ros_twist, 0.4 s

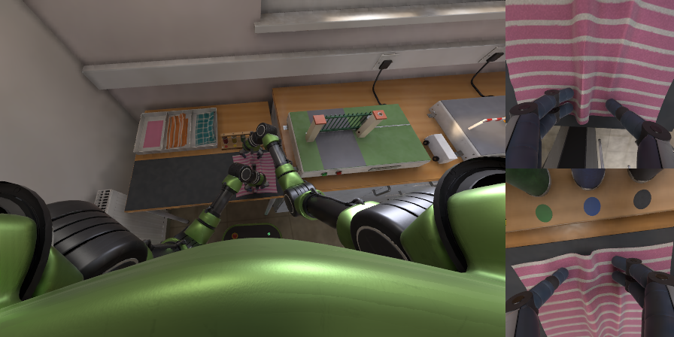R 552 -21 17, 0 0 -100, 1 -100 0, 60, tips 0 -39 146, 12 38 147, -12 38 147. L 361 -36 17, 0 0 -100, 2 -100 0, 44, tips 0 31 146, 12 -30 147, -12 -30 147. Base. Head -3 66. Camera 91 -3 877, 41 -2 -91, -5 -100 0

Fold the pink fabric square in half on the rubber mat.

right_twist: {linear: {x: 0.001, y: -0.001, z: 0.001}, angular: {x: 0.00, y: 0.00, z: 0.00}}
right_gripper: {position: 0.039}
right_thumb: {thumb_x: 0.000, thumb_y: 0.014, thumb_z: -0.003}
right_index: {index_x: 0.000, index_y: -0.013, index_z: -0.002}
right_middle: {middle_x: 0.000, middle_y: -0.012, middle_z: -0.002}
left_twist: {linear: {x: 0.000, y: 0.000, z: -0.002}, angular: {x: 0.00, y: 0.00, z: 0.00}}
left_gripper: {position: 0.025}
left_thumb: {thumb_x: 0.000, thumb_y: -0.016, thumb_z: -0.004}
left_index: {index_x: 0.000, index_y: 0.015, index_z: -0.003}
left_middle: {middle_x: 0.000, middle_y: 0.015, middle_z: -0.002}
cmd_vel: {linear: {x: 0.000, y: 0.000}, angular: {z: 0.000}}
head: {pan: 0.00, tilt: 0.00}
